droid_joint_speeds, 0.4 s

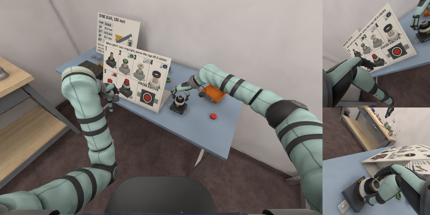R joints 60 39 -57 72 108 -65 -20, 549 -104 949, 0 -1 -100, 33 95 -1, 52, tips 13 7 105, 18 72 105, 3 72 105. L joints 28 -8 6 129 56 -156 62, 432 193 1064, 0 0 -100, -100 0 0, 81, tips 13 10 103, 18 -89 104, 3 -90 105. Torso joints 340. Base. Head 0 50. Camera 91 -1 1463, 61 0 -79, 0 -100 0

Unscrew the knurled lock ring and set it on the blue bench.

[-0.02, 0.10, -0.27, 0.73, -1.85, -0.13, 3.39, 0.35, 0.000, 0.000, 0.000, 0.000, 0.000, 0.000, 0.000, 0.000, 0.000, 0.00, 0.00, 0.00, -0.01, 0.00, 0.01, 0.00, 0.00, 0.000, 0.000, 0.000, 0.000, 0.000, 0.000, 0.000, 0.000, 0.000, 0.000, 0.000, 0.000, 0.000, 0.00, 0.00]
